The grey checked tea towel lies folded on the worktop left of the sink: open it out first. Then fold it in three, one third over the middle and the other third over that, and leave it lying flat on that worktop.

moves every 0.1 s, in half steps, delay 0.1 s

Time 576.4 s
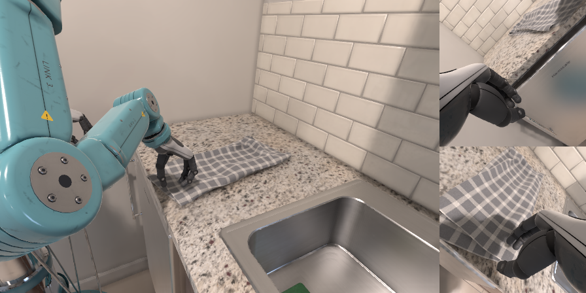C527 R473591376486599493585516550035t515522625i521572626m504572626e456539292 L385594429516598507410518459010t515466624i521441625m504440625e287559393

R531466572502496494500e552526570
R531476576504496495500e547522573
R535482577504496493500e539520572
R534486575504496493500e531518570
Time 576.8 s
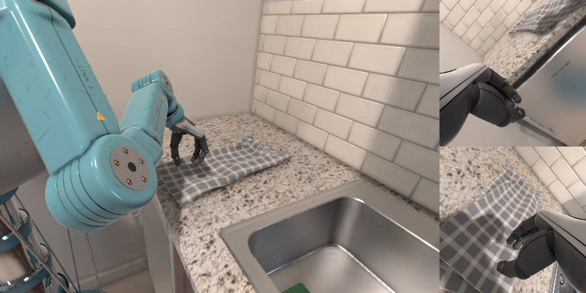C527 R480585392490599494584511553035t515522625i521572626m504572626e466545306 L385593429516598507410518459010t515466624i521441625m504440625e287559393

R532488568504498493500
R525490553504498495500
R516494535503498497500
R509498518
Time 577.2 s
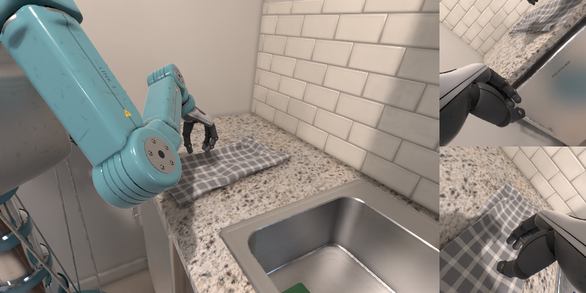C527 R486582405495600496583506555035t515522625i521572626m504572626e472548320 L385594429516598507410518459010t515466624i521441625m504440625e287559393

hold
hold
hold
R510504495503498499500t500495500i500505500m500505500
R522510491t500489500i500510500m500511500
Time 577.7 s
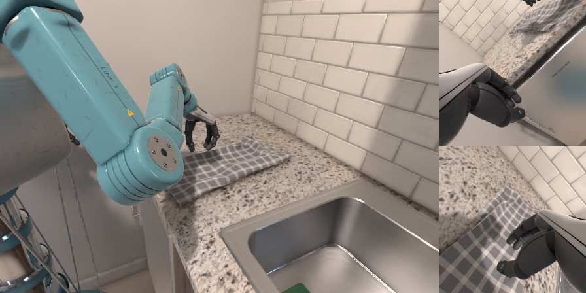C527 R487582406495600497583506555035t515522625i521572626m504572626e472548322 L385594429516598507410518459010t515466624i521441625m504440625e287559393

R540518482501496496500t500484500i500515500m500515500
R554524478504496495500t500482500i500517500m500517500
R561530474504494495500t500486500i500513500m500513500
R561530474504494495500
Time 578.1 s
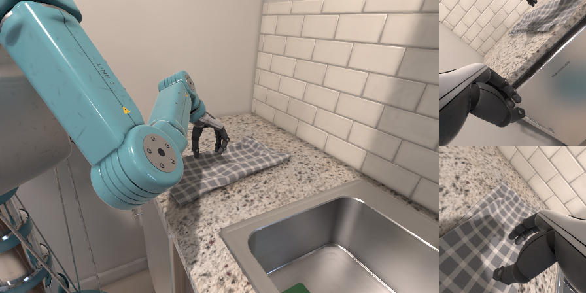C527 R494586403497600499582503557065t515507625i521587626m504587626e473545316 L385594429516598507410518459010t515466624i521441625m504440625e287559393

R552528477504494495500
R540526482
R525526487501498496500
R514528490e498498493
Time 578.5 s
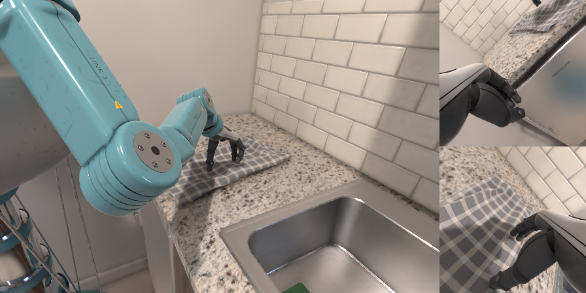C527 R506592398500600501580499561081t515499625i521594626m504594626e473542310 L385594429516598507410518459010t515466624i521441625m504440625e287559393

R507526492
R505524491
R504522489i500502500
R504518489t500504501i500499500m500499500
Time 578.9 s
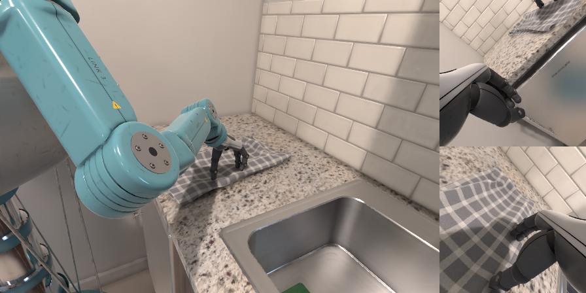C527 R508597396501600501579498561081t515499625i521594626m504594626e472542309 L385594429516598507410518459010t515466624i521441625m504440625e287559393

R504510495t500509501i499495501m500497500
Rt500512501i499493501m500496500
R500502500i500494500
Rt500505500m500498500
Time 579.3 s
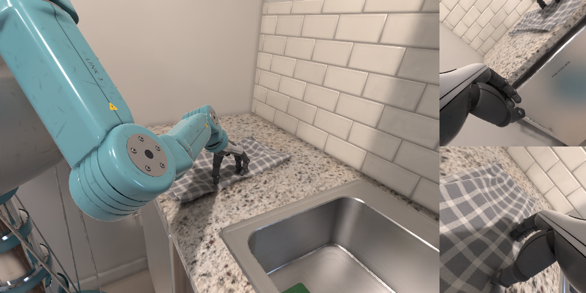C527 R509600395501600501579498561071t515506626i521591627m504592626e472542309 L385594429516598507410518459010t515466624i521441625m504440625e287559393

Rt500500499i500499499
Rt500497499i500501499
R500502500m500498499
R500504500i500499500m500497500
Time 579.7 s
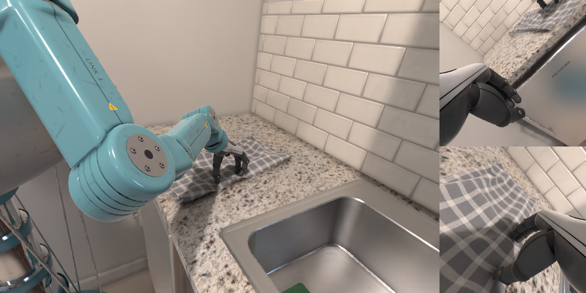C527 R509600395501600501579498561066t515509625i521588626m504590626e471542308 L385594429516598507410518459010t515466624i521441625m504440625e287559393

R500506500i500499500
R500508500
R500508500m500499500
R498508499
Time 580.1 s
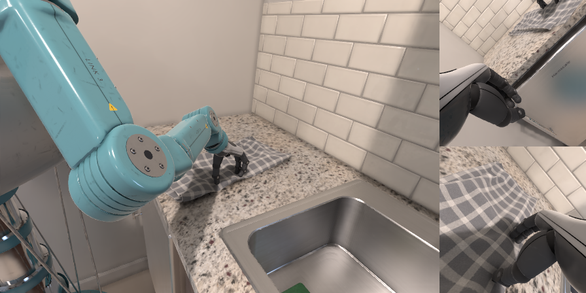C527 R509600395501600501579498561066t515507625i521588625m504587626e471542309 L385594429516598507410518459010t515466624i521441625m504440625e287559393

hold
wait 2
R500492500
R500482500
R505472504500500500500
